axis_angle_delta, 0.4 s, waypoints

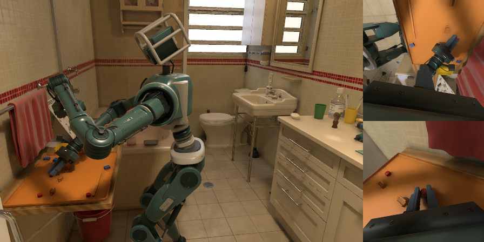R 522 236 24, 50 65 -58, 80 -61 0, 17. L 381 242 249, -3 -41 -91, 100 -8 0, 0. Base. Camera -86 1221 590, 3 -95 -30, -100 -4 2

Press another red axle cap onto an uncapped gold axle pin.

right position: -0.9 -3.0 4.0; rotation: -0.36 0.30 -0.88 4.9; gripper: 0.8
left position: 0.1 0.0 -0.1; rotation: -0.79 0.09 0.60 0.8
base: 0.0 0.0 0.0
